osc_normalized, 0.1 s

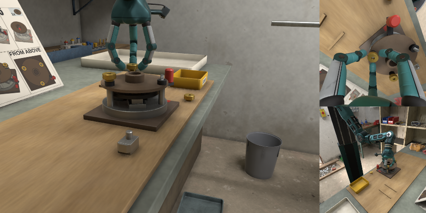R 476 210 117, 0 0 -100, -63 77 1, 36, tips 0 -26 152, 23 13 153, -23 13 153. Base. Camera 21 681 237, 58 -74 -34, -78 -62 2

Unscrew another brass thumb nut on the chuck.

[0.013, 0.004, 0.001, 0.012, 0.001, -0.233, 0.51, 0.000, 0.000, 0.000, 0.000, 0.000, 0.000, 0.000, 0.000, 0.000, 0.000, 0.000, 0.000]
